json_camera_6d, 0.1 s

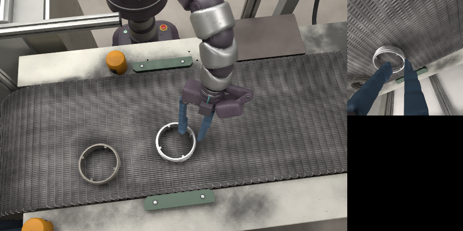R 76 55 932, -11 65 75, 94 31 -12, 40. Camera 983, -1 -34 -94
{"arm": {"position": [0.076, 0.055, 0.932], "rotation": [0.314, -0.696, 0.645, 0.942, 0.311, -0.123], "gripper": 0.040}}

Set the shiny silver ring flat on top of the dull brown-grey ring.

{"arm": {"position": [0.076, 0.061, 0.937], "rotation": [0.314, -0.696, 0.645, 0.942, 0.311, -0.123], "gripper": 0.040}}
